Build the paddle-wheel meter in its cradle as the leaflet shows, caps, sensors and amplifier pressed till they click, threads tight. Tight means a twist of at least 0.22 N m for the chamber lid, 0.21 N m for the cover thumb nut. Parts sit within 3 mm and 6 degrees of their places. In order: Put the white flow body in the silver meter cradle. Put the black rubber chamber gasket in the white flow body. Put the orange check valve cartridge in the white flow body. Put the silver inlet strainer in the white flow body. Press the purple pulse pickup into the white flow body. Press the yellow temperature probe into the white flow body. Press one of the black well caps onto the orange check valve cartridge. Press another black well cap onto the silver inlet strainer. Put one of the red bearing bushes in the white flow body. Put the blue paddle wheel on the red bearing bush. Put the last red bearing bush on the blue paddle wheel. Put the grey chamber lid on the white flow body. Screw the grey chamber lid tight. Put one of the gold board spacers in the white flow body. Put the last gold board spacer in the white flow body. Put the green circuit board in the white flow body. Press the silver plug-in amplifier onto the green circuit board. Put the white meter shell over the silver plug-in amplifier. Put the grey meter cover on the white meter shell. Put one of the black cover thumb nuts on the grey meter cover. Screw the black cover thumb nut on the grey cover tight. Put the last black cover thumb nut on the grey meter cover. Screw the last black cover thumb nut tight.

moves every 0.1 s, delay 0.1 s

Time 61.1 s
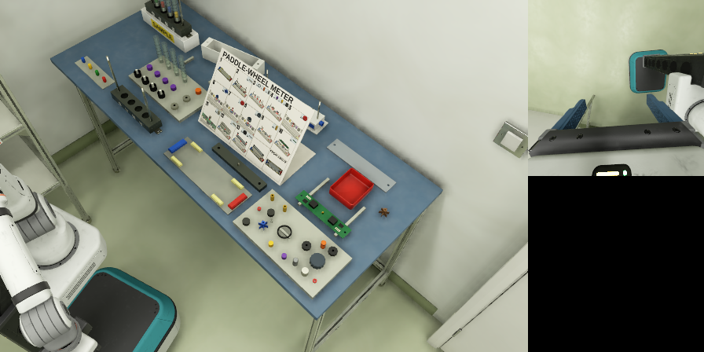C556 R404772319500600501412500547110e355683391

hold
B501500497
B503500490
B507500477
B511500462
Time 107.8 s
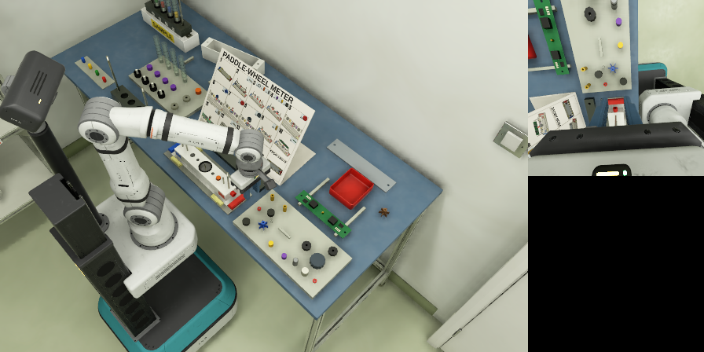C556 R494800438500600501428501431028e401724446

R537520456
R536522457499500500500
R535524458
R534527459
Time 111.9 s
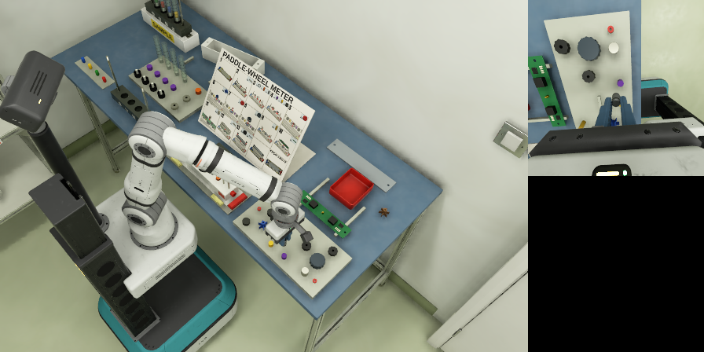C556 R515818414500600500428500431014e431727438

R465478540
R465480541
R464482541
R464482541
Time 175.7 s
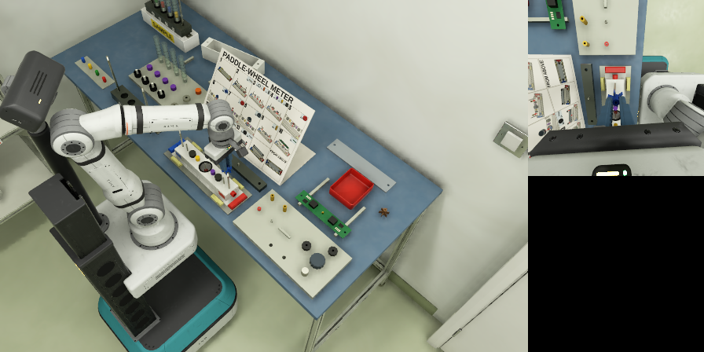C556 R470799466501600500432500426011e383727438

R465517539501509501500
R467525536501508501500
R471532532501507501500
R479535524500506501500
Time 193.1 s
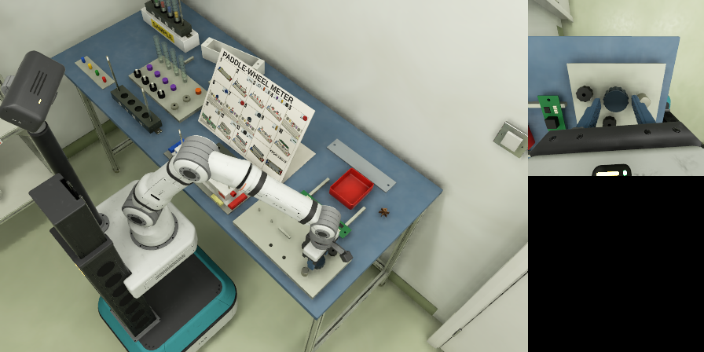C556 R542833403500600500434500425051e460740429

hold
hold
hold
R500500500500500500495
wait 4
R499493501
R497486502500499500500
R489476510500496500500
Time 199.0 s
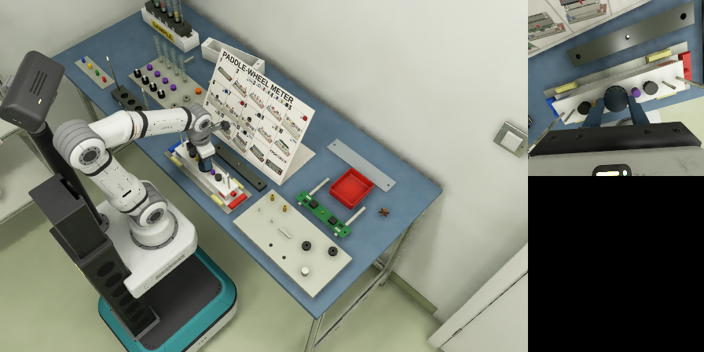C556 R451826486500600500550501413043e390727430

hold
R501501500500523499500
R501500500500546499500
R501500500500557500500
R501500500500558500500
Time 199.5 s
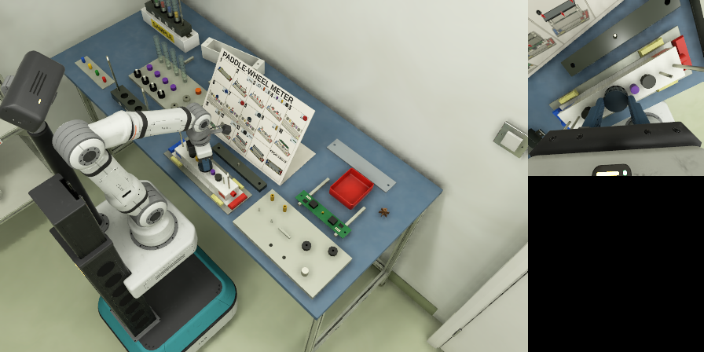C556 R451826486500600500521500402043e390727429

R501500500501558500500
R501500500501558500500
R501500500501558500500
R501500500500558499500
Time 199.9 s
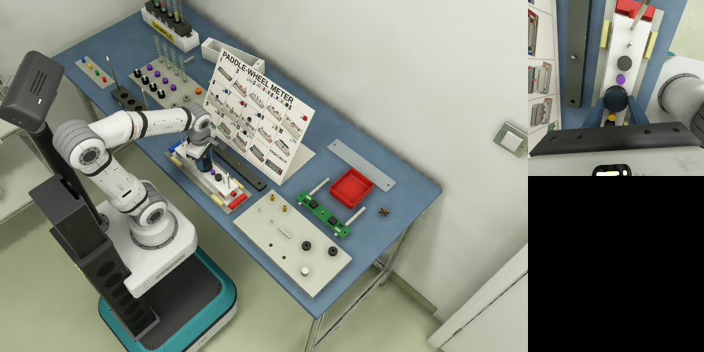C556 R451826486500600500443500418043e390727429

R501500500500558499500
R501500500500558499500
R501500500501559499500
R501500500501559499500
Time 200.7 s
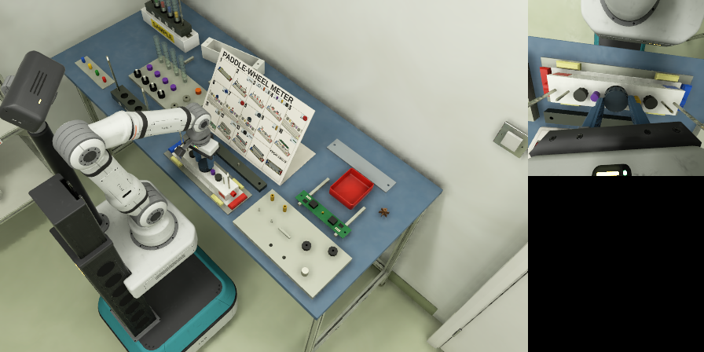C556 R451826486501600500424501565043e390727429

R500500500501558500500
R500500500501558500500
R500500500501558500500
R500500500501558500500
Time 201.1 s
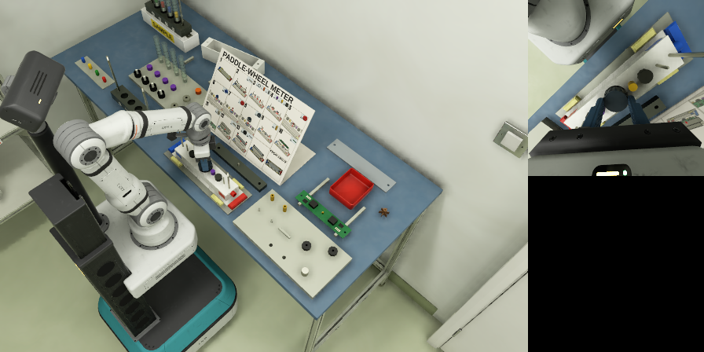C556 R451826486500600499496501600043e390727430

R500500500501558500500
R500500500501558500500
R500500500501558499500
R500500500501558499500
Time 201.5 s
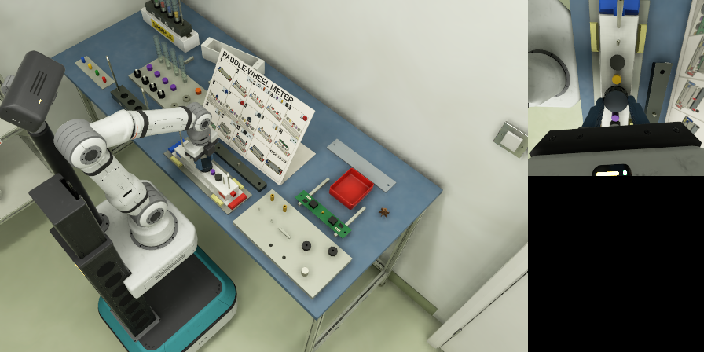C556 R451826486499600499571501571043e391726430

R500500500501558499500
R500500500501559499500
R500500500501559499500
R500500500501554499500
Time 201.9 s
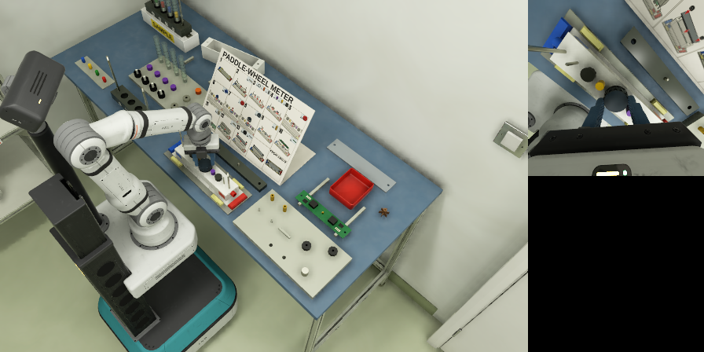C556 R451826486499600500600501495043e390727430

R500500500500535499500
hold
hold
hold
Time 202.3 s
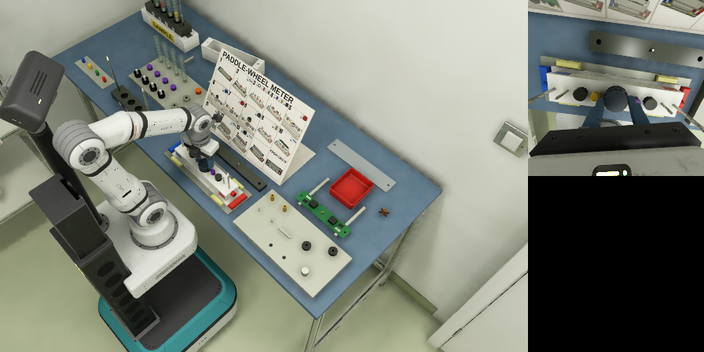C556 R451826486500600501584500446043e390727429

R500500500499500500514
R500500500499500500512
hold
R500500500500500500500
R501500500500488500500
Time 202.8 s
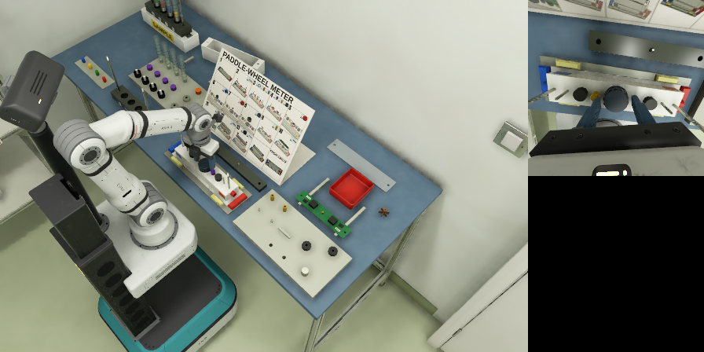C556 R451826486500600500584500446057e390727430

R501500500500466500500
R500499500500449500500
R500499500500443500500
R500500500499442500500
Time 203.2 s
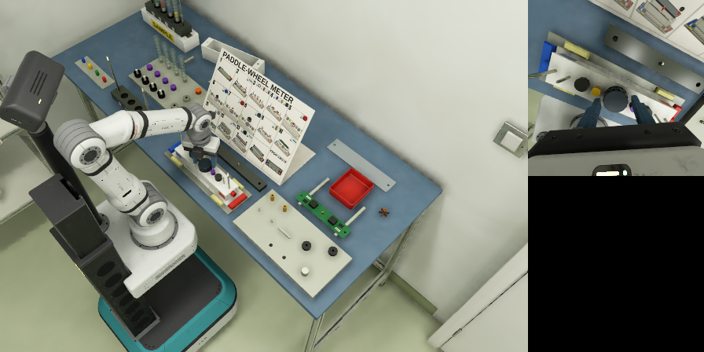C556 R451826486500600500599500484055e390727430

R500500500499442500500
R500500500499442500500
R500500500500442500500
R500500500500442500500
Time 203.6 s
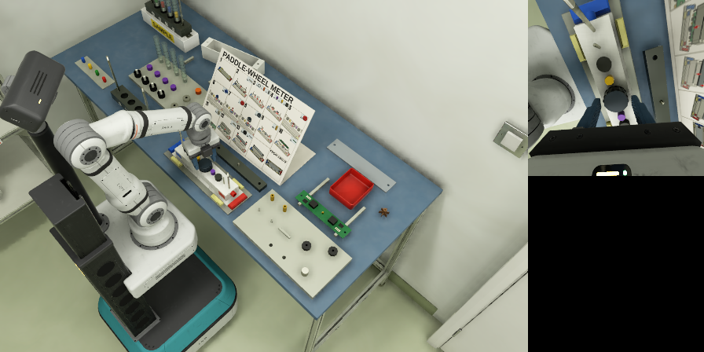C556 R451826486500600499579500562055e390727430

R500500500500442500500
R500500500499442500500
R500500500499442500500
R500500500499442500500
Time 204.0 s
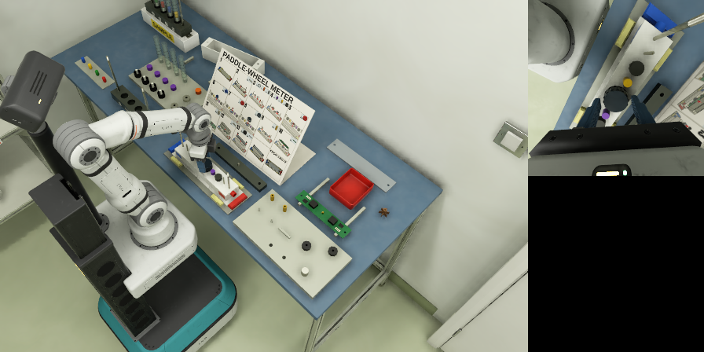C556 R451826486501600500507500600055e390727429

R500500500499442500500
R500500500499442500500
R500500500500442500500
R500499500500442500500
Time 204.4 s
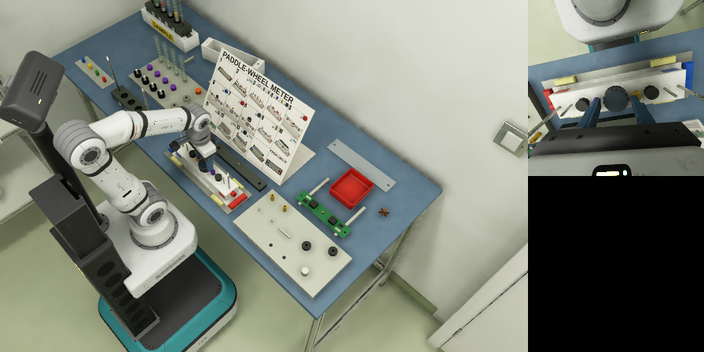C556 R451827486501600499431501573055e390727429

R500499500499442500500
R500500500499442500500
R500500500499442500500
R500500500500442500500
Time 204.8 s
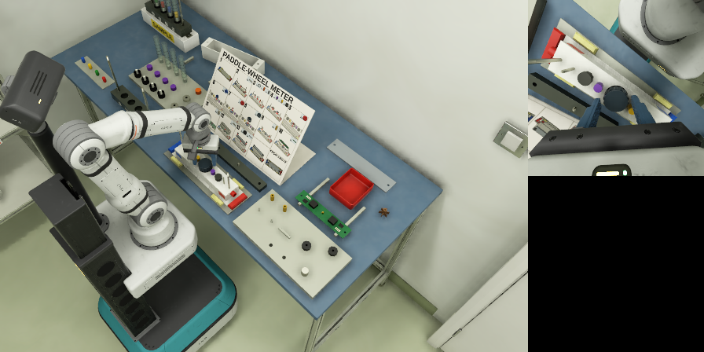C556 R451826486501600500400501498055e390727429

R500500500500441500500
R500500500499442500500
R500500500499442500500
R500500500500442500500
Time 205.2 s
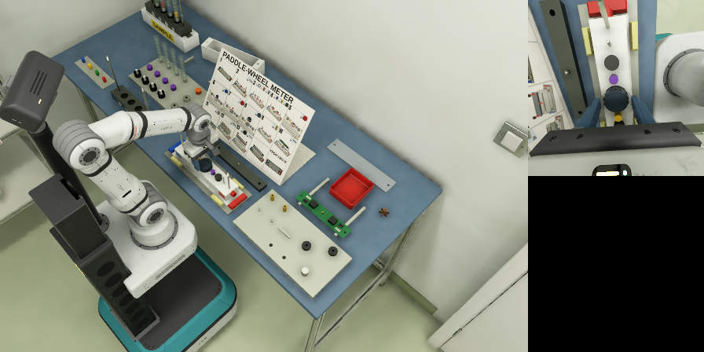C556 R451826486500600500434500425055e390727429

R500500500500442500500
R500500500500442500500
R501500500499442500500
R500500500500454500500
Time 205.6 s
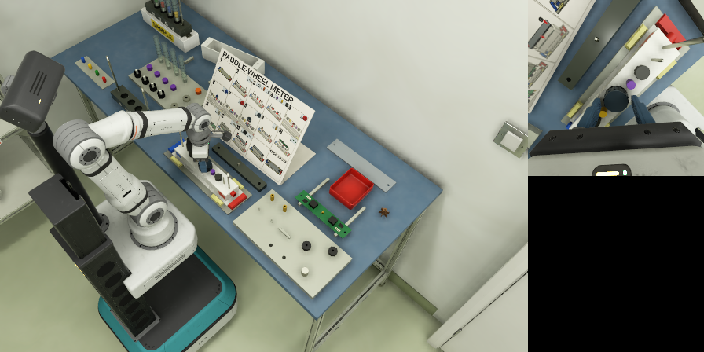C556 R451826486500600500511500401055e390727430

R499500500500476500500
hold
hold
R500499500500501500484
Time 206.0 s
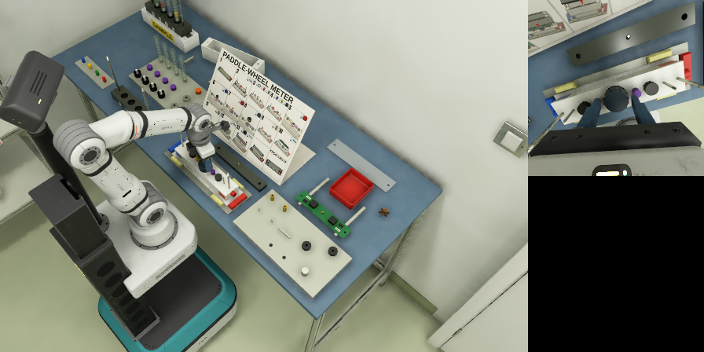C556 R451827486500600500551500414055e390727430

hold
hold
hold
hold
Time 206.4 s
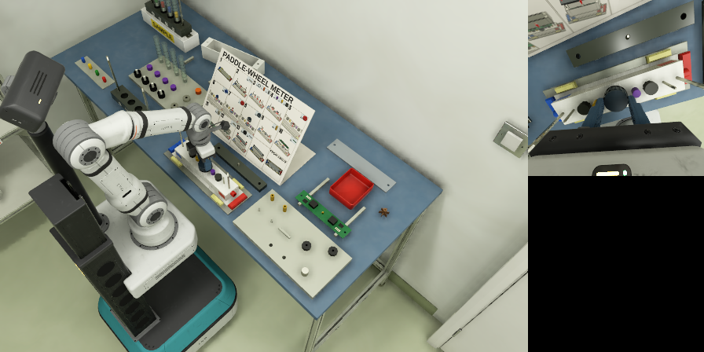C556 R451826486500600500550500413043e390727429

hold
R500500500500500500495
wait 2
R500501500500523500500
R500501500500546500500
R500501500501557500500
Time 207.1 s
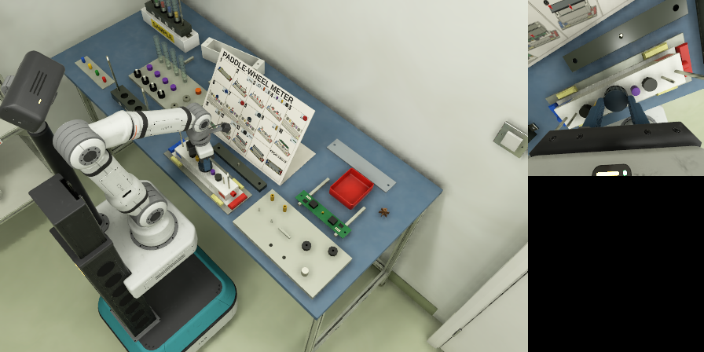C556 R451826486500600500531500405042e390727429

R500501500501558500500
R501501500501559500500
R500501500500558500500
R500501500500558500500
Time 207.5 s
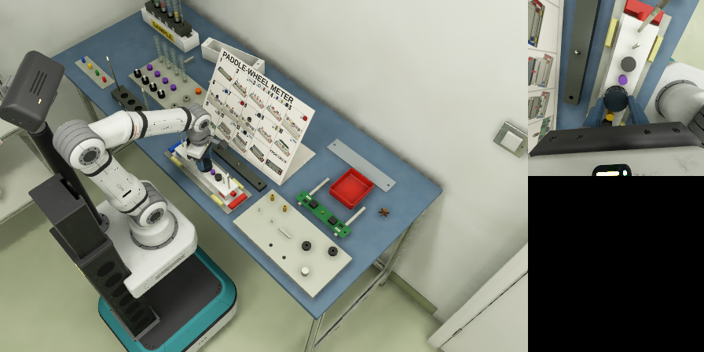C556 R451826487500600501451501413042e390727429

R500501500500558500500
R500501499501558500500
R500501499501558500500
R500501499500558500500
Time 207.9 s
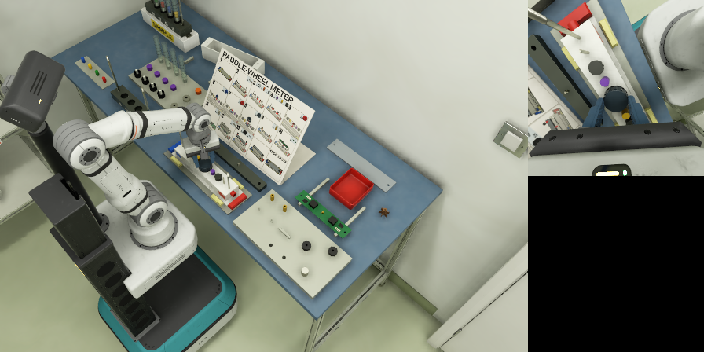C556 R451826487500600501403501477042e390727429

R500501499500558500500
R500501499500558500500
R500501499500558500500
R500501499500558501500
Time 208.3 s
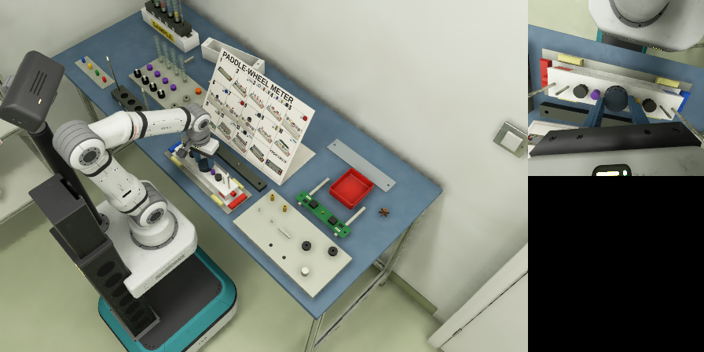C556 R451826487501600500417501556042e390727429

R500501499500558500500
R500501499501559500500
R499501499501559500500
R499501500501558500500
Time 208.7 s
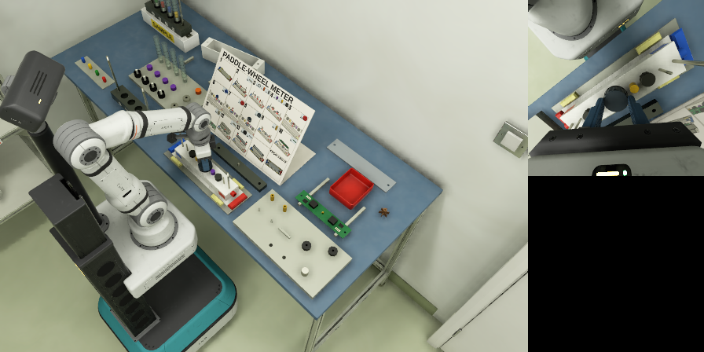C556 R451827486501600500486501599042e390727429

R499501500501558500500
R499501500501558500500
R499501500501558500500
R499501500501558500500
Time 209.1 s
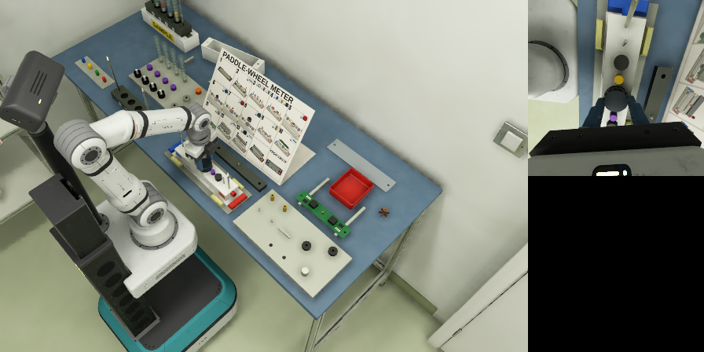C556 R451827486501600499564501577042e391727430

R499501500501558500500
R500501500501558500500
R500501500501558500500
R500501500501558499500
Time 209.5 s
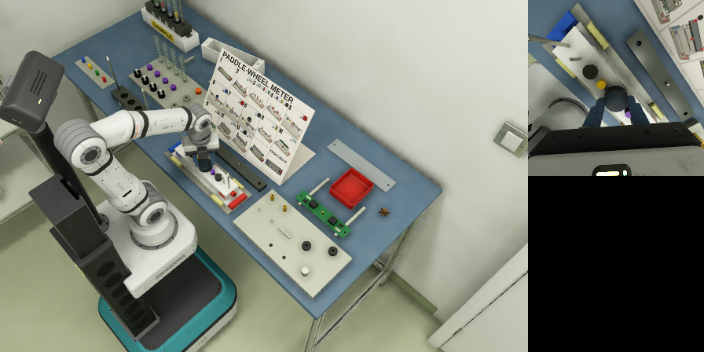C556 R451827486500600499600500505042e391726430

R500501500501555500500
R500501500500535500500
R500500500500514500500
hold
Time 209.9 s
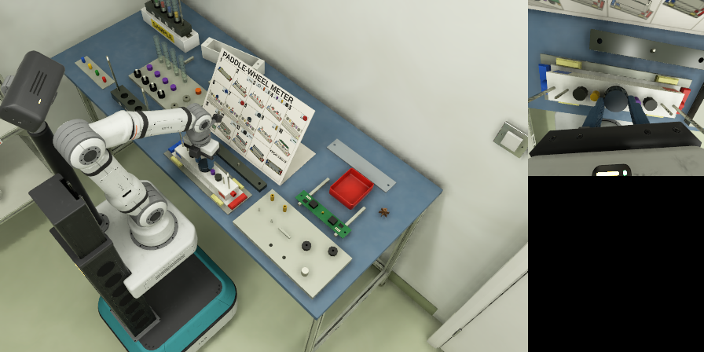C556 R451827486500600500584500446042e390727430

hold
R500500500500500500514
R500500500500500500513
hold
hold
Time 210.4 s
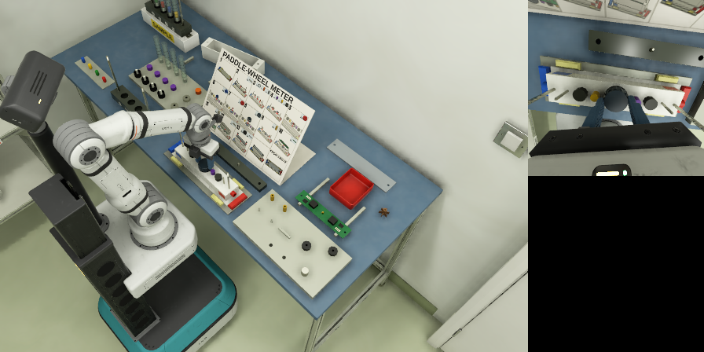C556 R451827486500600500584500445047e390727430

R500500500500496500500
R500500500500477500500
R500499500499456500500
R500499500499444500500
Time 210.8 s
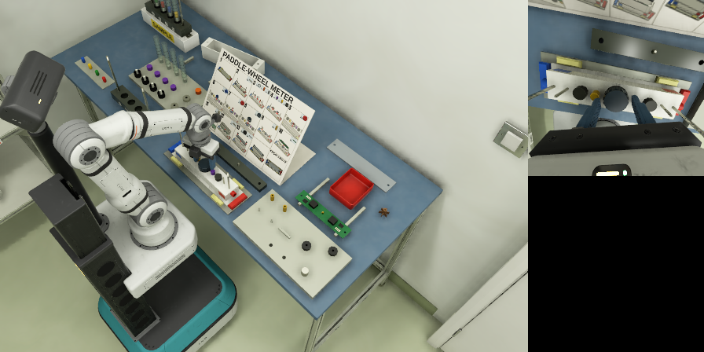C556 R451827486500600500590500456055e390727430

R500499500500442500500
R500500500500442500500
R500500500500442500500
R500500500499442500500
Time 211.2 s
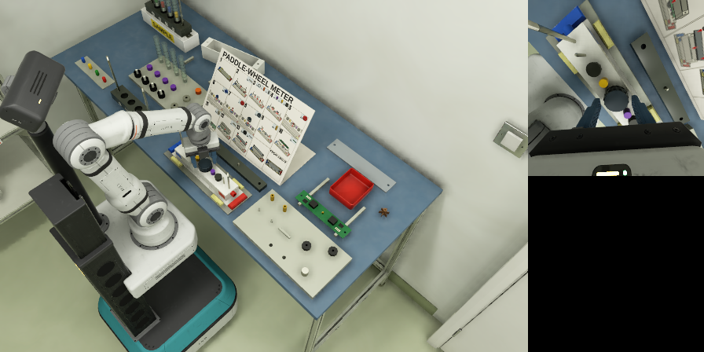C556 R451826486500600500594500535055e390727429

R501500500499442500500
R500500500499442500500
R500500500500442500500
R500499500500442500500
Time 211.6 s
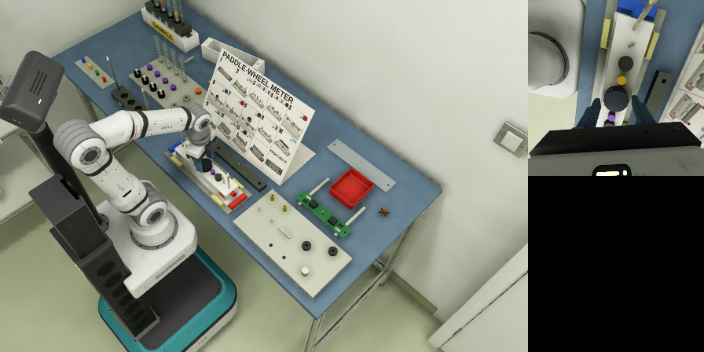C556 R451827486500600499537500593055e390727430

R500499500499442500500
R500500500499442500500
R500500500499442500500
R500500500500442500500
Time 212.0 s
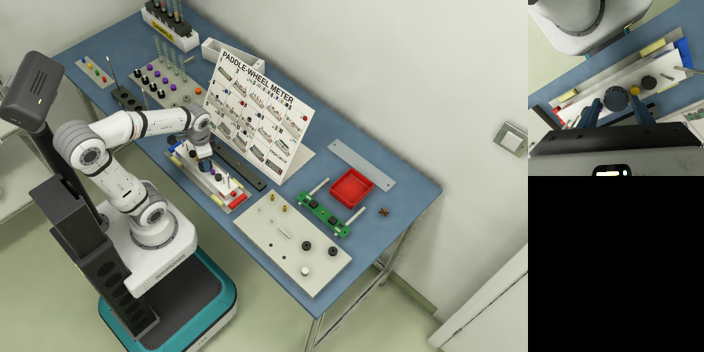C556 R451826486501600500457501590055e390727429

R500500500500442500500
R500500500499442500500
R500500500499442500500
R501500500499442500500
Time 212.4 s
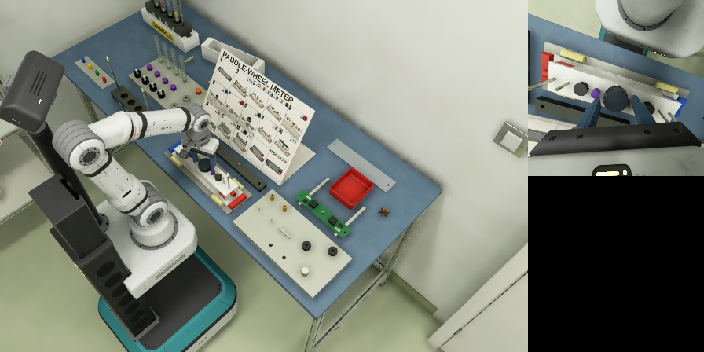C556 R451826486501600500404501529055e390727429

R500500500500442500500
R500500500500442500500
R500500500500442500500
R500500500499442500500
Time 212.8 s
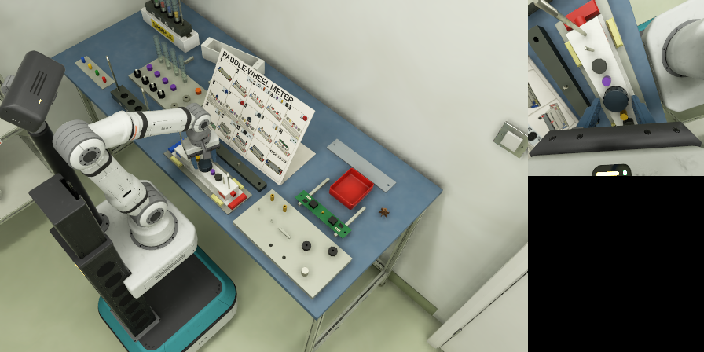C556 R451826486500600500414501449055e390727429

R500500500499442500500
R500500500500442500500
R500500500500442500500
R500499500500442500500
